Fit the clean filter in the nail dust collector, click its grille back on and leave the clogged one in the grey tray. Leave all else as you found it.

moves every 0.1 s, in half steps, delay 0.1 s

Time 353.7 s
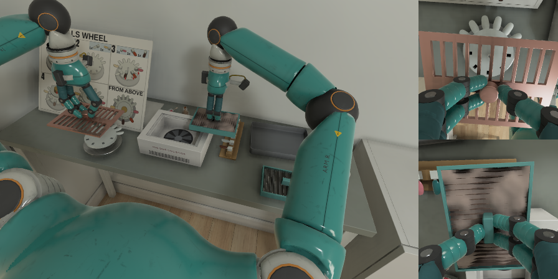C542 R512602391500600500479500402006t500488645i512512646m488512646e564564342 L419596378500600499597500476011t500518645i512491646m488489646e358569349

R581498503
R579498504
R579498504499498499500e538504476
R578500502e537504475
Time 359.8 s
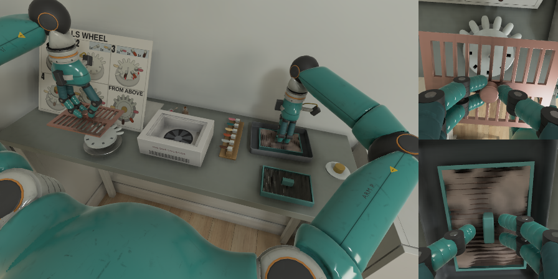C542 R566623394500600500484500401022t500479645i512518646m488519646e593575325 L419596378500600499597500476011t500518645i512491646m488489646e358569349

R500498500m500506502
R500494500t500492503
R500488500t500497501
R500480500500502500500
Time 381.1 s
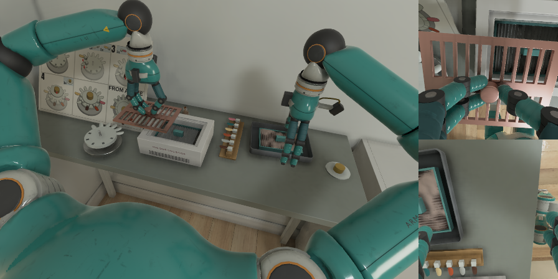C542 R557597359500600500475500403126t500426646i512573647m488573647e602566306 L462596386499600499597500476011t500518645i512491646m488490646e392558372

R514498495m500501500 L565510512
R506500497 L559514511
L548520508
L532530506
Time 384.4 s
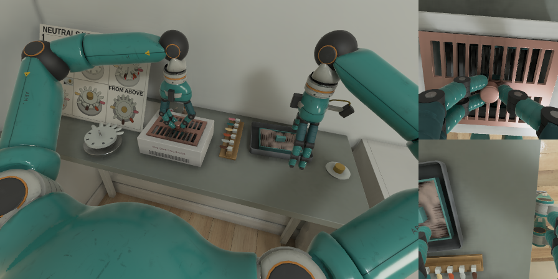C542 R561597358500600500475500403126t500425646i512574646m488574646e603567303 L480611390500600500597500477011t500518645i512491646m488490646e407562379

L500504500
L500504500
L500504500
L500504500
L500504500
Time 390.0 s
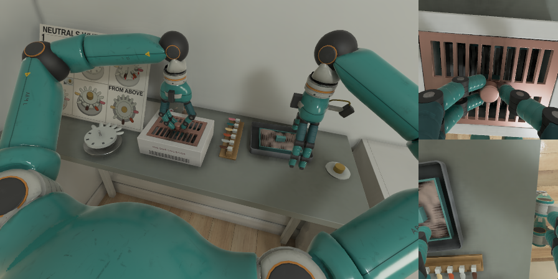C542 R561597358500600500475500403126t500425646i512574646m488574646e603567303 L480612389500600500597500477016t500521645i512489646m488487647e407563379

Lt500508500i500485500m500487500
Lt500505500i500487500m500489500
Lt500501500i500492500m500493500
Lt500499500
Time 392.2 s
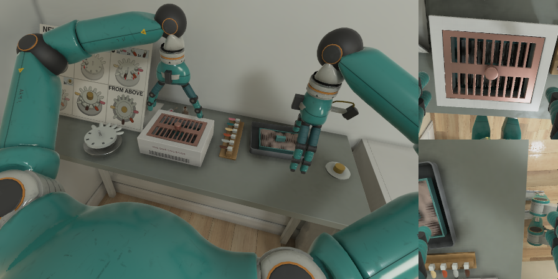C542 R559595352500600500475500403126t500425646i512574646m488574646e604566300 L479597389500600500597500477126t500576646i512426646m488426646e408557377

R496494487 L475476490
R496494487 L474480489
R496494487 L471482489e475488487
R496494487 L471484489
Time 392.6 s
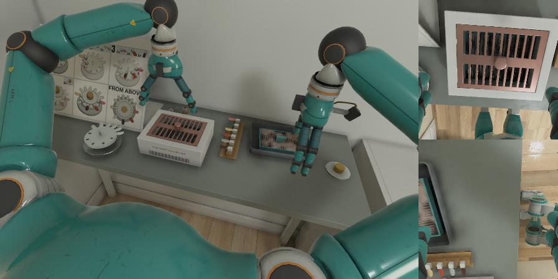C542 R559594349500600500475500403126t500425646i512574646m488574646e604565299 L474592387500600500597500477126t500575646i512426647m488426646e404556375

R496494487 L469486487
R496494487 L469490487
R495494488 L471490489
R495494488 L472490487
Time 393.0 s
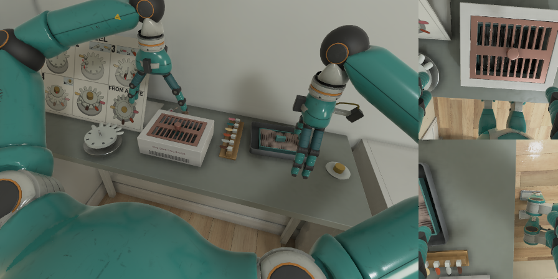C542 R558592347500600500475500403126t500425646i512574646m488574646e605565297 L468589384500600500597500477126t500575646i512426647m488426646e398555373

R496496490 L472492487
R498496489 L472492487
R498494489 L475494487
R496494490 L476494489
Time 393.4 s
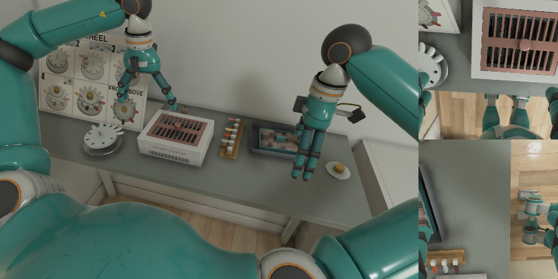C542 R557591344500600500475500403126t500425646i512574646m488574646e605565296 L462587381500600500597500477126t500575646i512426647m488426646e393555371

R498496491 L478494490
R498498491 L479494492
R499498493 L482494492
R497496494 L485496492
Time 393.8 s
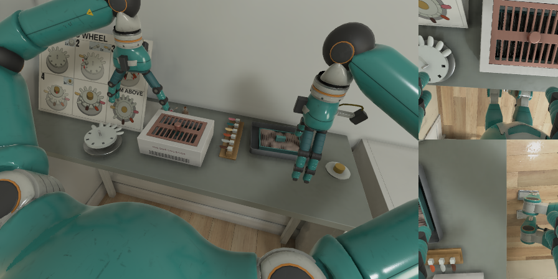C542 R556590342500600500475500403126t500425646i512574646m488574646e605564296 L457586379500600500597500477126t500575646i512426647m488426646e388555369

R497496494 L487496495
R499498496 L490498495
R500500497 L493498498
L496498498
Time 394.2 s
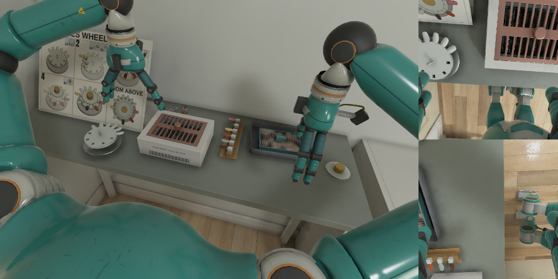C542 R556590341500600500475500403126t500425646i512574646m488574646e605564295 L454585378500600500597500477126t500575646i512426647m488426646e386556368

hold
hold
hold
hold
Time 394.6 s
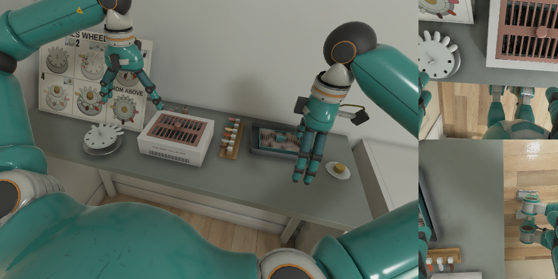C542 R556590341500600500475500403126t500425646i512574646m488574646e605564295 L453584378500600500597500477126t500575646i512426647m488426646e386556367

hold
hold
hold
hold
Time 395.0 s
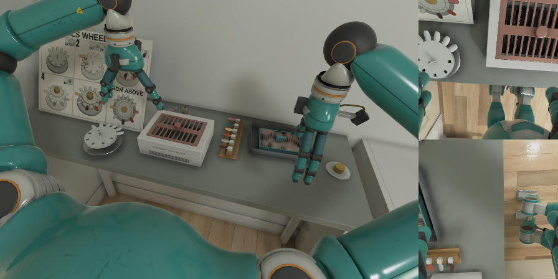C542 R556590341500600500475500403126t500425646i512574646m488574646e605564295 L453584378500600500597500477126t500575646i512426647m488426646e386556367

hold
hold
hold
hold
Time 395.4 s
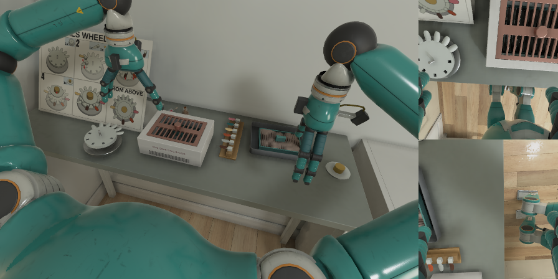C542 R556590341500600500475500403126t500425646i512574646m488574646e605564295 L453584378500600500597500477126t500575646i512426647m488426646e386556367

done
